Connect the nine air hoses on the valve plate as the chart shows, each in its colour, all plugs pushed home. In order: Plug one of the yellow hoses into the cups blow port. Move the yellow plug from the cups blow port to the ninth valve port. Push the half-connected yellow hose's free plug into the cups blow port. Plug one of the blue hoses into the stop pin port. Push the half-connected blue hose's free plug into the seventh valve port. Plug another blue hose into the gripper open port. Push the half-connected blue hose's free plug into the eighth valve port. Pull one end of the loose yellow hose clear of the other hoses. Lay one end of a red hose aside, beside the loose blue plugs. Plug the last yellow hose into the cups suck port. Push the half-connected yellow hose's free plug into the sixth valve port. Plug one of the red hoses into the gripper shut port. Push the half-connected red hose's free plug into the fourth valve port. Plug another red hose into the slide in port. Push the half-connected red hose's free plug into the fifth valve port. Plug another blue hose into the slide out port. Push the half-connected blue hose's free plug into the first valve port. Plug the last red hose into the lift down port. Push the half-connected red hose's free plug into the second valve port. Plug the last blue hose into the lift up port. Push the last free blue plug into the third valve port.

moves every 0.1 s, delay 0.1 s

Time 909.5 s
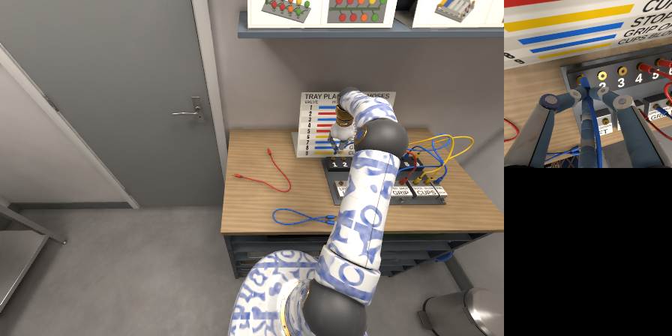C550 R595652410521598504577486438005t500487648i509504648m492504647e566571329 E500550

Rt500505498i497500498
Rt500509497i497503498
Rt500508498i497505499
Rt500509497i495504498
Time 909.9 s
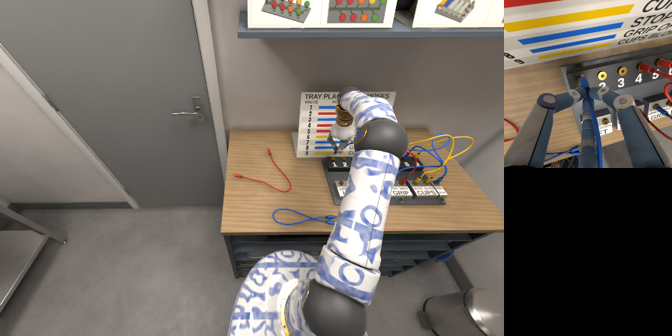C550 R595652410521598504577486438005t500490647i510507648m493505647e566571329 E500550

Rt500508497i493500497
Ri492496496
hold
hold
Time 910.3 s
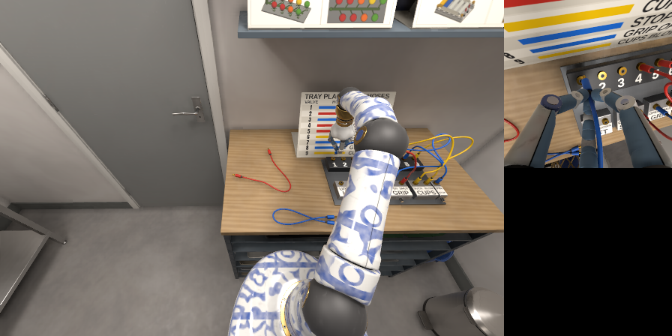C550 R595652410521598504577486438004t500492646i509509648m492506647e566571329 E500550

hold
hold
R500500499496501504500
R501500499493501508500
R502501499491502510500
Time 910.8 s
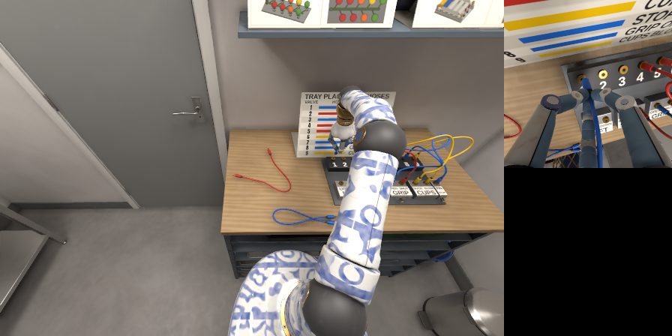C550 R595652409516599499578487438004t500492646i508509648m492506647e568575331 E500550

R502501498492502510500
R501501498495501506500
R501501498498500502500
hold
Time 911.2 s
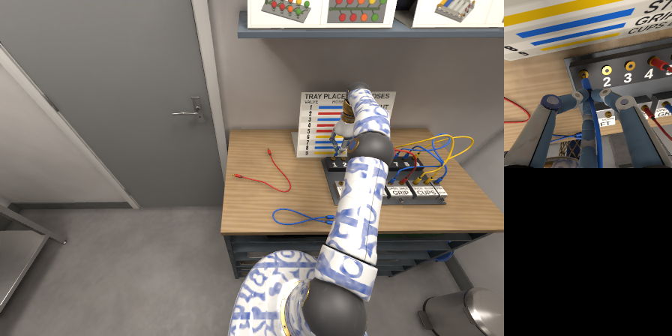C550 R596653408506599491578489438004t500492646i508509648m492506647e569585335 E500550

hold
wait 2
R499502501
R499504501
R500505500
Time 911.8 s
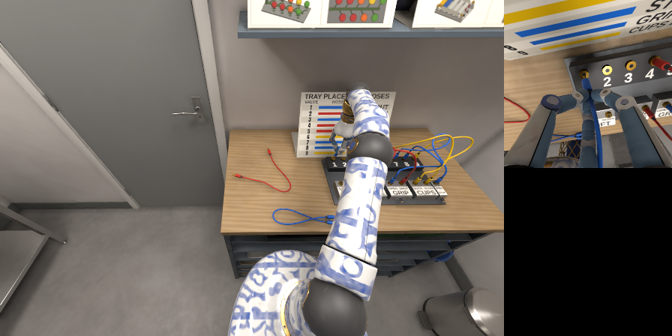C550 R596654409506599491578489438004t500493646i508509648m492506647e569585335 E500550

R500505498
R500505497
R500503497
R500502498
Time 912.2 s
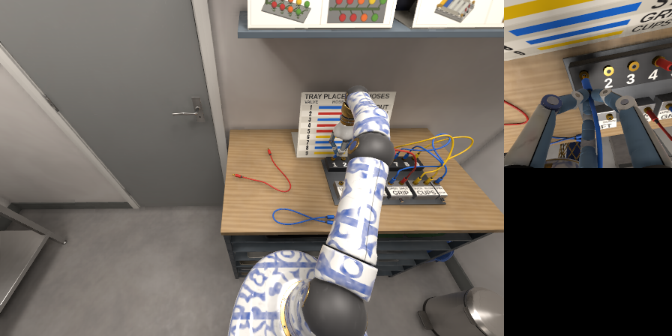C550 R596656408507599491578489438004t500493646i508509648m492506647e570584334 E500550

R499502499
R499502500
hold
hold
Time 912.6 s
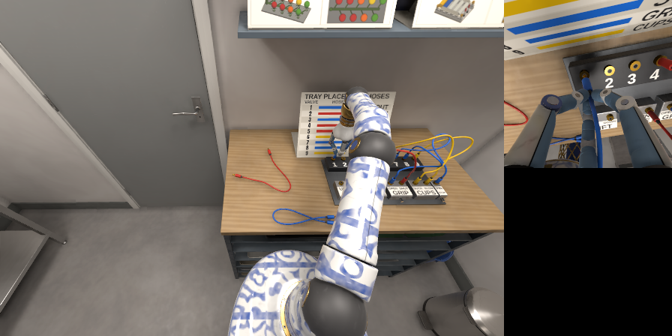C550 R595656408507599491578489438004t500493646i508510648m492506647e570584334 E500550

Rt500497500i499493498
Rt500494501i496490497
Rt500493501
R499502503t500493501i496490496
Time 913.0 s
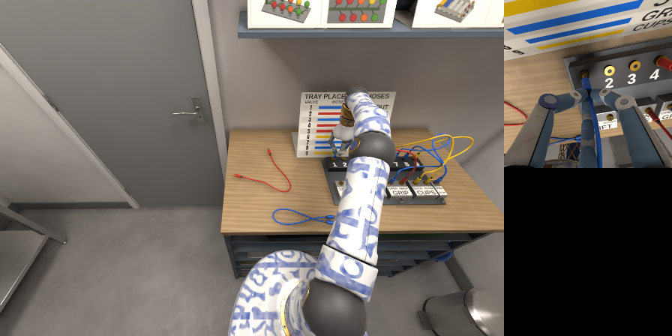C550 R595656408507599491578489438005t500488647i508506647m492504647e570584335 E500550

R498503505t500497501i495490495
R498505506t500502501i496491496
R498506506
R499509504
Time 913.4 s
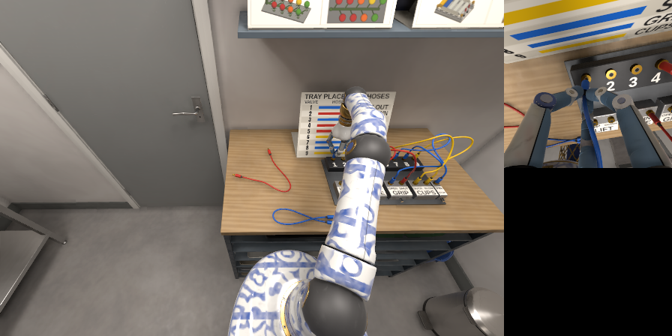C550 R595658410506599491578489438004t500485649i507501646m492504647e568588337 E500550

R499511502t500509497i501504502m501500500
R500512500t500512495i501507503m502500500
R499512500t500514494i501508503
Rt500513493m503496499
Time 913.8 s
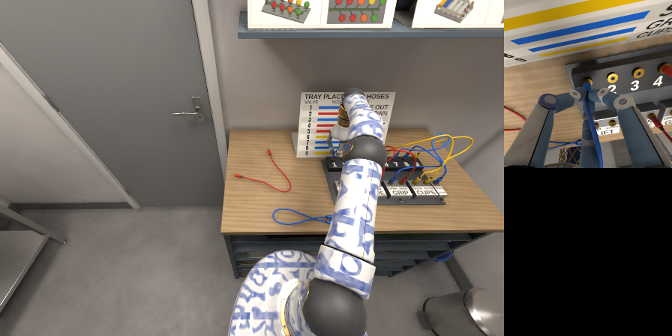C550 R595659411507599491578489438006t500491646i507509648m492509648e568589337 E500550

Rm504491497
Rt500507495i499499500m502493498
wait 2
R501509499
R501511500t500496503i499500500
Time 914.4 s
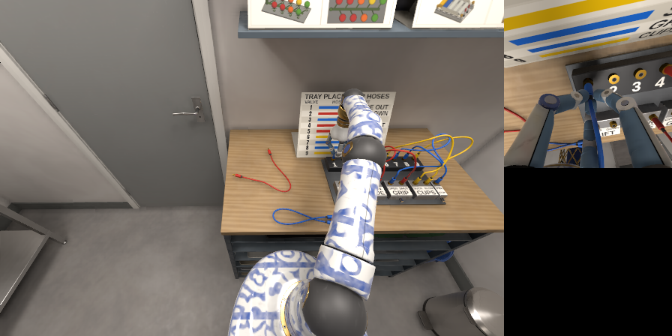C550 R595660411507599491578489438007t500493644i509513649m493510647e568589337 E500550

Ri499501500
Rt500497503i500502501m501496500
Ri500503501
Ri500503501m501500500
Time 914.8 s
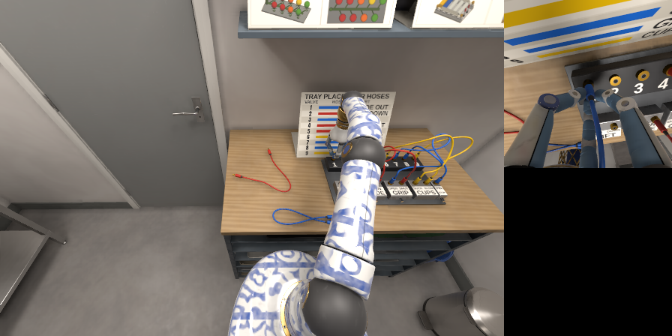C550 R594663410506599490578489438011t500489648i509515650m491507648e568591337 E500550

R500499499t500502499m503501499
hold
hold
hold
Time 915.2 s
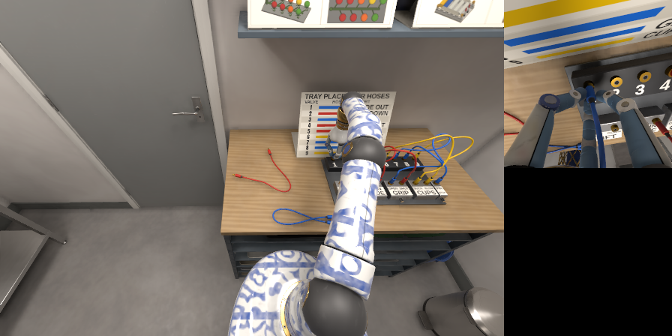C550 R594663410506599491578489438012t500489647i509518651m492508648e568590337 E500550

hold
R501500500
hold
Ri491483495m501496498
Rt500507497i487480491m509492495
Rt500515492i478477483m518487487
Rt500518490i477479481m521487485
hold
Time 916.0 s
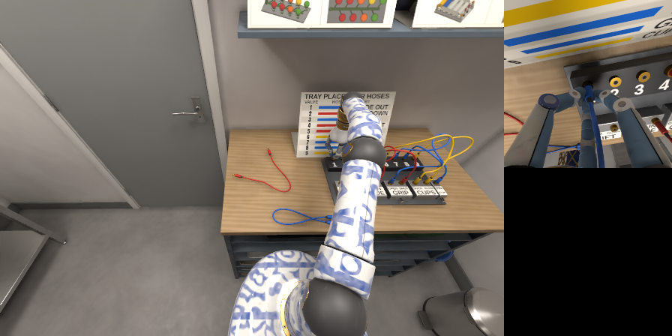C550 R595663410506599491578489438006t500488648i506511649m492504647e568590337 E500550

hold
R500501501t500519489i481479483m520489485
R502502502t500519489i487481486m521492485
R501503502t500521487i485480483m523491483
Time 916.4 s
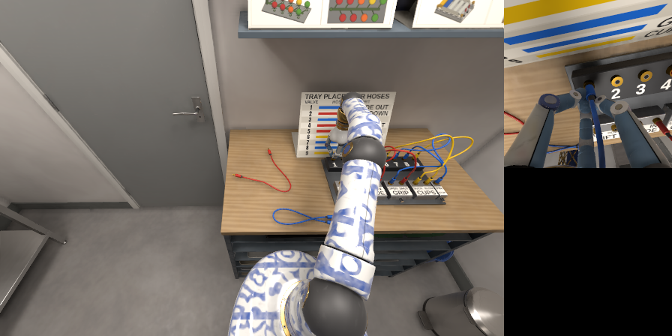C550 R594663410506599491578489438001t500490647i495509643m494499644e569590337 E500550

R501505501500500500500t500522486i484479482m524491482
R502506501
R503506501
R502506501t500522487
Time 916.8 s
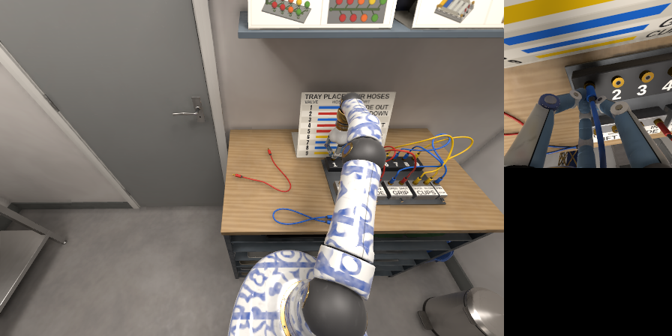C550 R594664410506599491578489438002t500490646i493509643m495498644e569591338 E500550

hold
hold
hold
Rt500491500i511494501m496508501
hold
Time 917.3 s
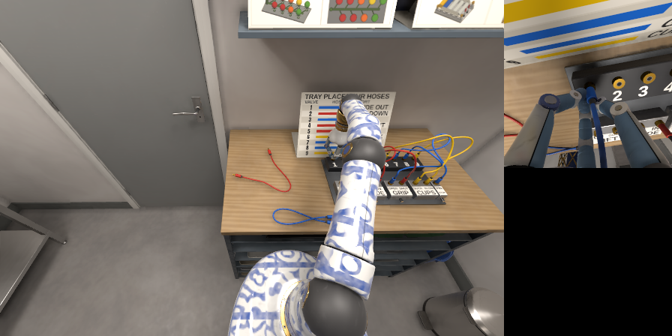C550 R594664410506599491578489438002t500490647i493509643m495497644e569591338 E500550

hold
R501502502i511494501m494509503
Ri511494500m493508502
Ri511494500m494506502
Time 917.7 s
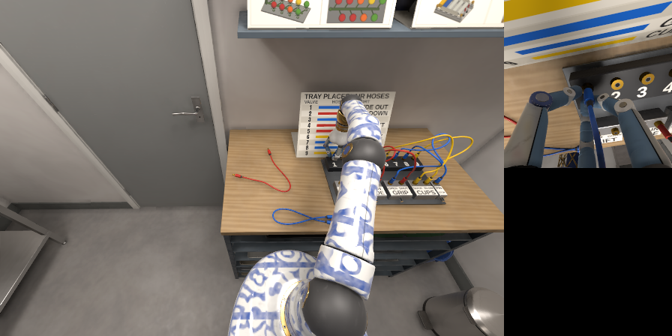C550 R595665410506599490578489438012t500481647i499510643m488505645e569591338 E500550

Ri511495501
R500500502i513496503
Ri516498505
Ri518498506
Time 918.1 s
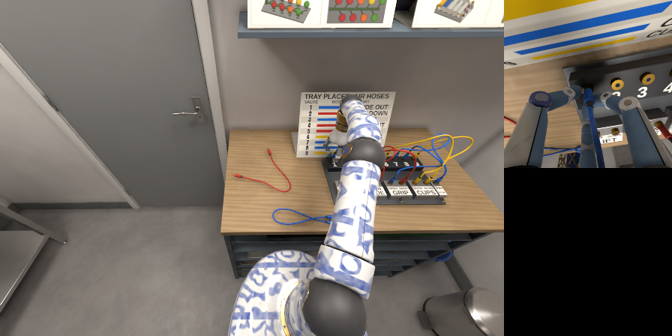C550 R595665410506599490578489438018t500481647i509510644m483509647e569591338 E500550

Ri518498504
Ri510501503
Ri499502500
Ri492502499
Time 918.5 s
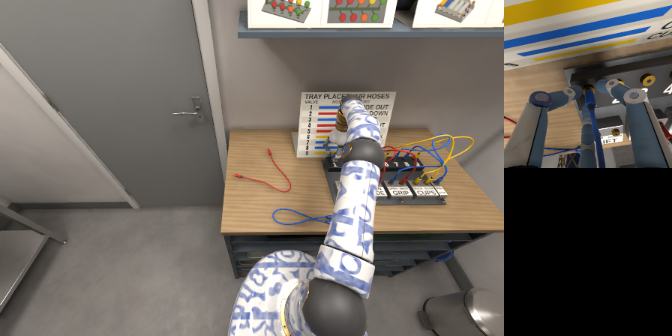C550 R595665410506599491578489438027t500481647i526508649m483509647e569592338 E500550

Ri492501498
Ri494500499
R501495500i497500499
R502489499
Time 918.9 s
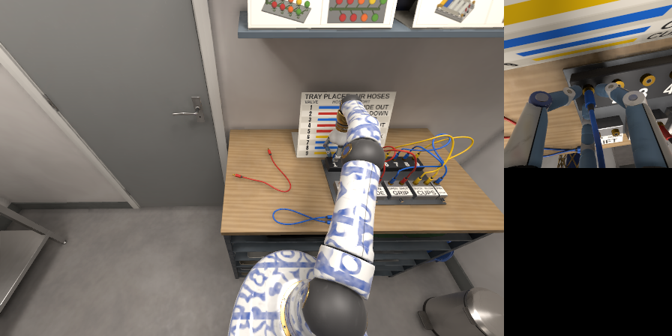C550 R595665410506599490578489438023t500481647i518510647m483509647e569592337 E500550

R502486499
R502486499
R502490500
R501495500
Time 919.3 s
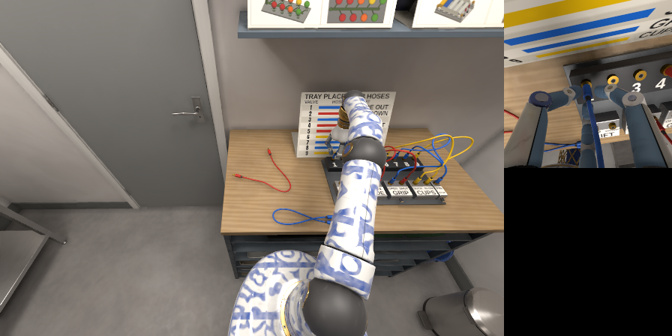C550 R595660410506599491578489438022t500481647i517510647m483509647e569590337 E500550

hold
hold
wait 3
Rt500505501i496498500m504498500
hold
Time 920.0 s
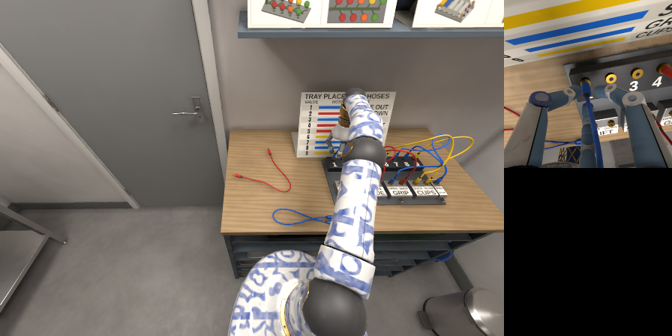C550 R596659410506599491578489438021t500482647i516509647m484509647e568590337 E500550

Rt500506500i496498500m504498500
Rt500507499i496498500m504498500
Rt500509498i496497500m504498500
Rt500509498i496497500m504498500
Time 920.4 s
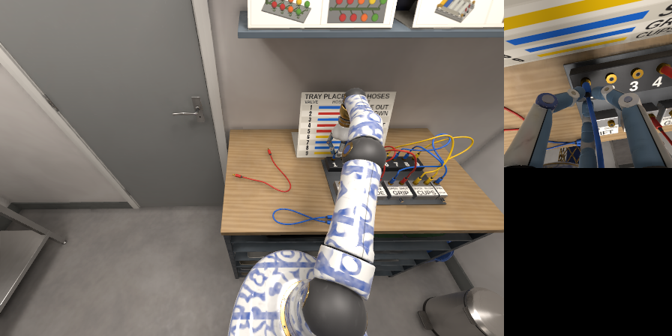C550 R595659410506599491578489438010t500488648i511507647m488507647e568590337 E500550

Rt500510497i496497500m505497500
Rt500511496i496497500
Rt500511494i496497500m504498499
Rt500508494i495496499m506496497
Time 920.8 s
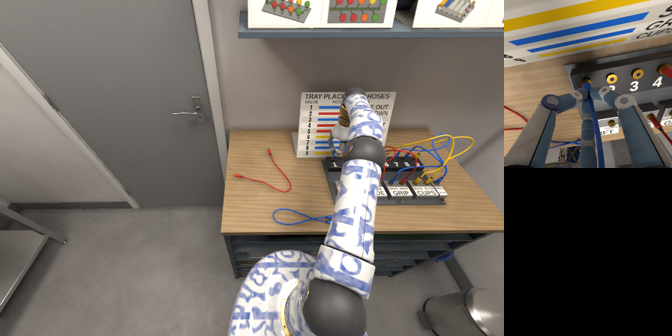C550 R595659410506599491578490438005t500492647i510506649m491505648e568590337 E500550

Rt500504496i493495497m508495496
Rt500502496i491494495m509495495
Rt500501497m509495495
R501502499
R500504499
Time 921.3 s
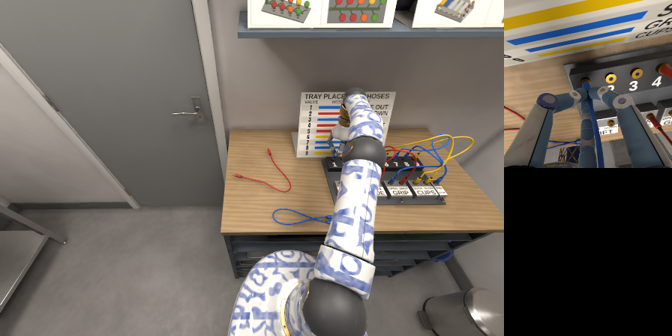C550 R596659410506599491578489438004t500489645i510504648m491503647e569590337 E500550

R500505499
R500506500
R500507500t500505501i493497497m503503500
R499508500m504504499
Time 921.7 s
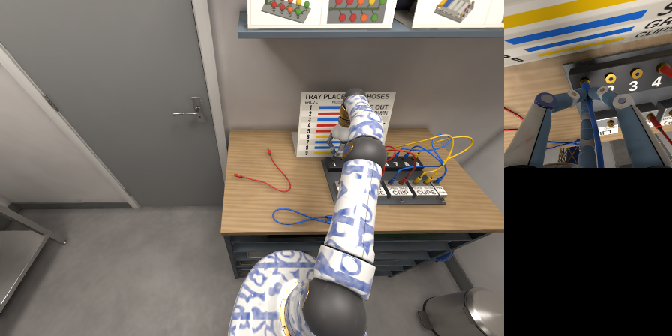C550 R596659410507599491578489438004t500489645i510503648m492502647e569590337 E500550

R500509500m505505499
Rt500505501m507504498
R501510499t500503501m509502497
Rt500501501i495496497m510500496
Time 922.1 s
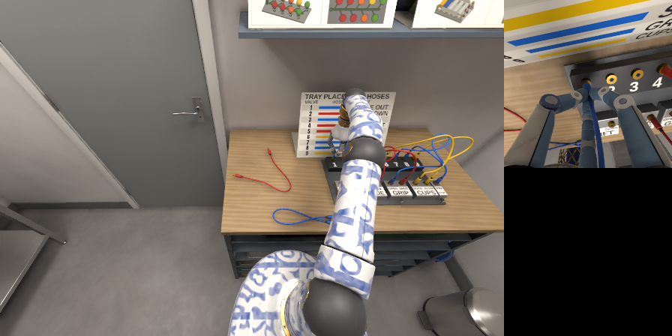C550 R596659411506599492578490438004t500492647i509506648m491506647e569590338 E500550

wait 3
R501511499
hold
R501511500
hold
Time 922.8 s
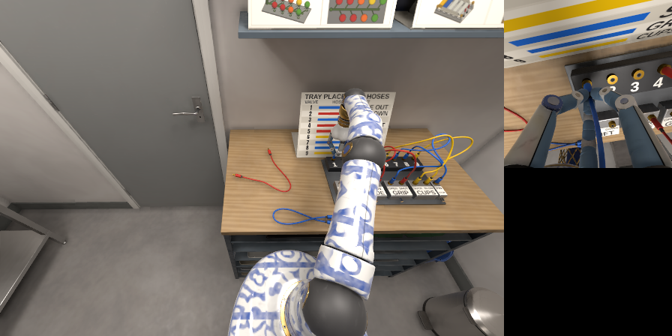C550 R595659411506599492578490438004t500493647i510507648m492507647e569590338 E500550

hold
R501511499
hold
hold
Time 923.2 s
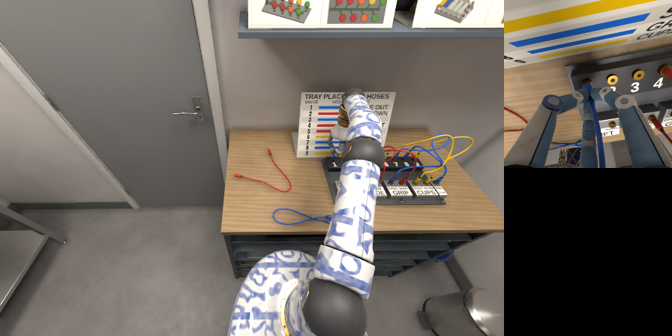C550 R595659411506599492578490438004t500493647i510507648m492507647e568591338 E500550

R500511500
hold
R500511500
R500509500
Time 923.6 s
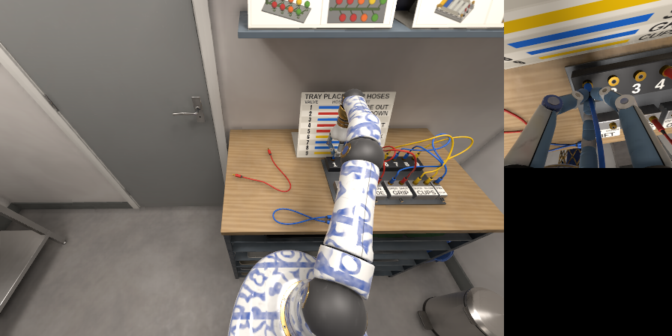C550 R595660411506599491578490438004t500493647i510507648m492507647e568591338 E500550

R500510501
R501511501
Rt500496500m501496499
Rt500495500i495495498m502495499
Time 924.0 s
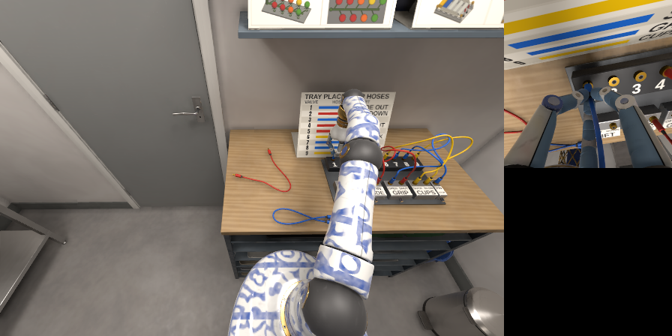C550 R595660412507599491578489438004t500493647i510507648m492507647e568592339 E500550

Rt500495499
Rt500494500
Rt500497501i502501499m498502499
R501505500t500492501i508505499m493506499
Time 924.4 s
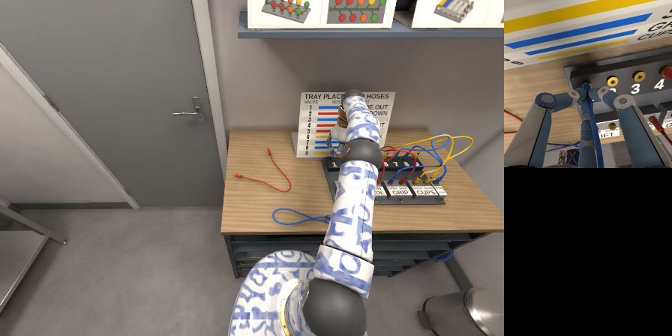C550 R595661411507599491578489438007t500487646i509505647m490504647e568592339 E500550

R502501500500500500500t500490501i512508499m489509499
R502498500t500491500i513508500m489508500
Rt500496500i506503500m493504500
R500498500t500501500i501500501m497501501
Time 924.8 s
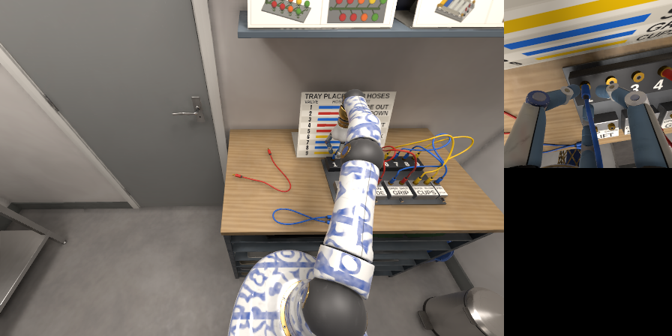C550 R596660411507599491578489438031t500477647i521512646m480512646e568592338 E500550

Ri498499501m500500501
Rm501499501
Ri498499500m502499500
R500498500m502499500
R500486500m502499500
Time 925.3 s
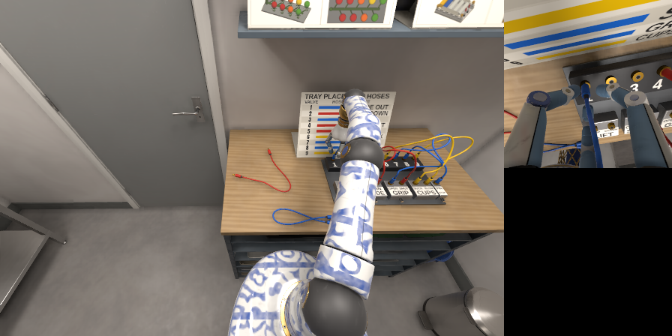C550 R596660411507599491578489438027t500479647i518511647m480511647e568592338 E500550

R500473501m502499500
R500467500
R499468499
R499474498
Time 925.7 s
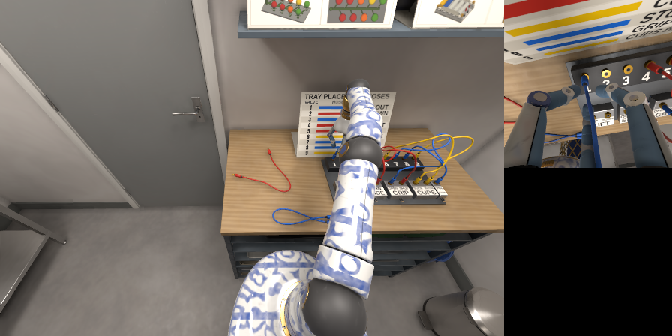C550 R596648411507599491578489438026t500479647i518510647m482511647e567590338 E500550

R499482498
R500491499
R500497499
hold
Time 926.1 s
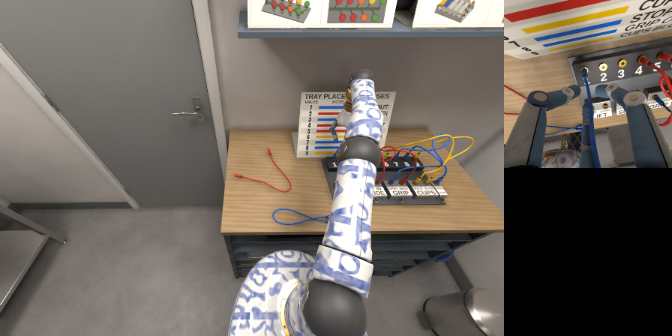C550 R596643411507599491578489438026t500479647i518510647m482511647e566591338 E500550

hold
R476501504500498501500t500498500i502501500m499501500
R453502507501495501500m498501499
R441503502501494501500e486461489
